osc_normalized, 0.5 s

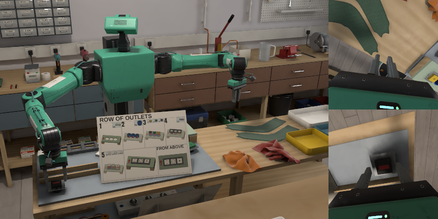R 695 -530 68, -1 0 -100, -10 -99 0, 64. L 517 500 212, 0 -1 -100, 30 -95 1, 20. Base. Camera 2071 -631 942, -84 37 -39, 41 91 0

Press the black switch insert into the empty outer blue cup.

[0.003, -0.005, -0.087, 0.000, 0.000, 0.000, -0.16, 0.000, 0.000, 0.000, 0.000, 0.000, 0.000, 0.64, 0.000, 0.000, 0.000]
